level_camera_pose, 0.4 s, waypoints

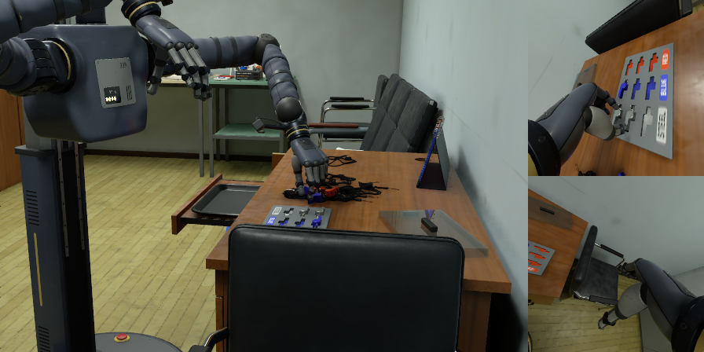R -155 117 1109, 0 100 0, 89 0 -46, 96, tips 15 -12 123, 21 106 124, 4 106 125, -13 107 122, -28 104 102. L 110 409 1473, 4 100 -1, -45 3 89, 17, tips 15 -24 125, 16 -69 126, 7 -43 74, -10 -41 65, -22 -40 58. Base. Camera 1234, 0 24 97, 100 -1 0
R461529527500600500589500454096t500500500i500500500m500500500r500500500l500500500 L527602618504600499455503589017t500500500i500500500m500500500r500500500l500500500 B500500500

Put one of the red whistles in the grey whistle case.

L545597651513599499456507589016t500499500l501501501
